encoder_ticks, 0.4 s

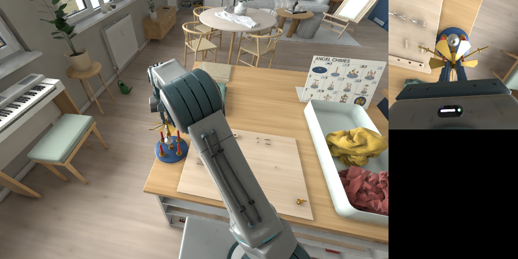R joints -51 43 -19 77 15 63 10, 528 383 227, -1 0 -100, -34 94 0, 15. Torso joints 614. Base. Head 10 48. Camera 1 164 783, 66 12 -74, 17 -99 0
1471,2537,1830,2920,2216,2768,2161,15,614,0,0,2048,2161,2595

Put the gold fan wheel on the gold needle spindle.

1472,2541,1832,2921,2217,2763,2160,0,614,0,0,2048,2161,2595
